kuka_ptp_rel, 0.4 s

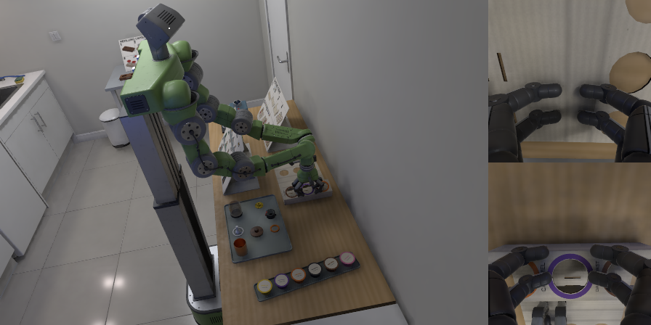R joints -17 5 39 44 144 107 -17, 520 -69 47, 0 -3 -100, -100 -1 0, 46, tips 18 -31 131, 18 31 131, -18 31 130, -18 -31 130. L joints -13 18 31 26 154 88 77, 555 88 -3, 1 0 -100, 0 100 0, 19, tips 18 18 128, 18 -17 128, -18 -18 128, -18 17 128. Torso joints 823. Base. Camera 257 -1237 1203, -1 79 -61, 98 -11 -15

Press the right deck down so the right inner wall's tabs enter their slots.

R: PTP_REL {A1 -0.33, A2 0.56, A3 -0.91, A4 -0.36, A5 0.47, A6 -0.98, A7 0.82}
R: GRIP(45.9)
R: SET_middle({middle_x 0.0, middle_y 1.3, middle_z 0.9})
L: GRIP(23.9)
